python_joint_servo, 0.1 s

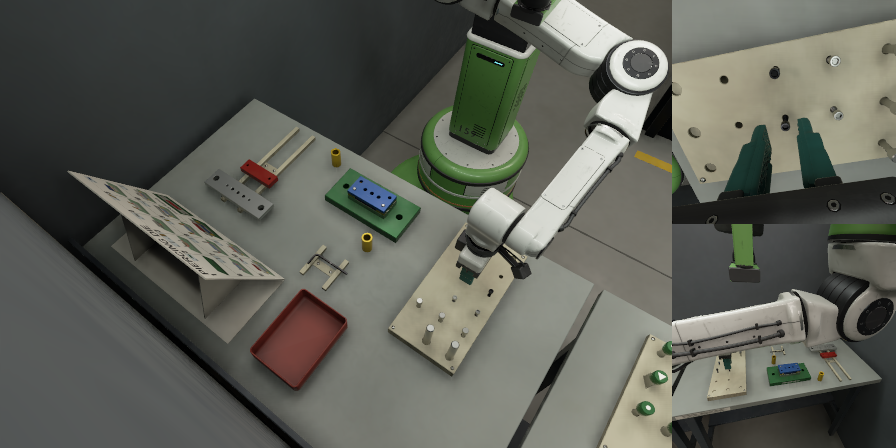R joints -92 80 111 94 -78 -71 83, 656 302 76, 0 0 -100, 100 0 0, 28. Torso joints 535. Base. Camera 1148 389 993, -39 -37 -85, -61 79 -6
arm.servo_j([-1.603, 1.393, 1.930, 1.646, -1.353, -1.234, 1.454])
arm.gripper.move(0.028)
torso.move(0.535)
base.move(0.000, 0.000, 0.000)

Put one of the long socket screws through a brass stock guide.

arm.servo_j([-1.599, 1.374, 1.941, 1.630, -1.336, -1.222, 1.456])
